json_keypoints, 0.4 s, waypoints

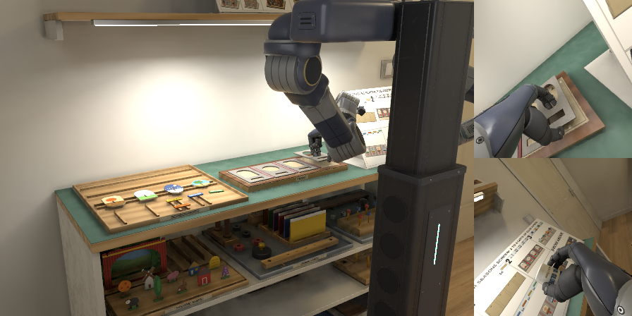R 288 -521 1003, 96 20 -17, 20 -98 0, 31, tips 15 21 124, 24 67 125, 6 68 125, -10 42 58, -21 41 53. L 444 -234 892, 0 0 -100, -100 0 0, 44, tips 15 -16 124, 24 -75 125, 6 -75 125, -10 -41 58, -21 -41 52. Base. Camera -711 851 1337, 82 -51 -28, -53 -85 -1
{"right": {"points": [171.8, -545.0, 1023.4, 282.4, -496.0, 1002.6, 292.8, -546.4, 1002.7], "thumb": [15.4, 20.7, 124.2], "index": [24.0, 66.8, 125.0], "middle": [6.5, 67.6, 125.1], "ring": [-9.6, 42.0, 58.1], "little": [-21.1, 41.4, 52.7]}, "left": {"points": [443.9, -233.5, 1012.2, 412.1, -233.6, 892.1, 475.9, -233.7, 892.2], "thumb": [15.2, -16.3, 124.1], "index": [23.9, -75.3, 125.2], "middle": [6.3, -75.0, 125.3], "ring": [-9.6, -41.4, 57.9], "little": [-21.4, -41.1, 52.3]}, "base": [0.0, 0.0, 0.000]}

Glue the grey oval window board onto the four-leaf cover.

{"right": {"points": [171.8, -544.9, 1023.6, 283.9, -503.1, 1002.8, 291.3, -538.9, 1002.9], "thumb": [15.6, 28.7, 122.6], "index": [23.2, 63.2, 124.6], "middle": [6.3, 63.6, 123.9], "ring": [-9.7, 41.9, 58.1], "little": [-20.8, 41.5, 52.8]}, "left": {"points": [437.4, -243.0, 1005.6, 413.1, -243.5, 885.5, 462.2, -243.6, 885.6], "thumb": [15.1, -23.9, 123.8], "index": [23.8, -70.9, 124.5], "middle": [6.6, -71.4, 124.5], "ring": [-9.7, -41.5, 57.7], "little": [-21.1, -41.1, 52.2]}, "base": [-0.1, 0.0, 0.000]}
